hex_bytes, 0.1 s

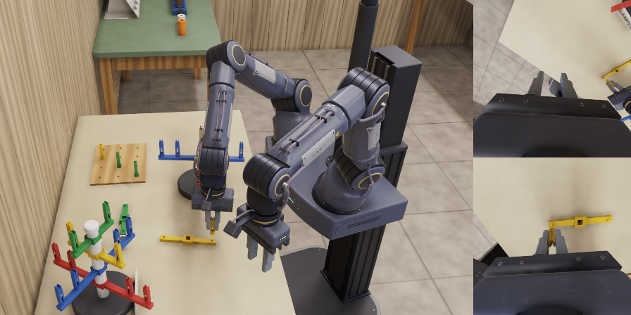R -36 997 1052, 0 100 0, -100 0 7, 12. L 74 800 743, 0 100 0, -65 0 76, 34. Base. Camera 1071, 2 59 81, 100 -3 0

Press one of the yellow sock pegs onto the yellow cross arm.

80180181D800800800FF3800800800800800800B10800800800
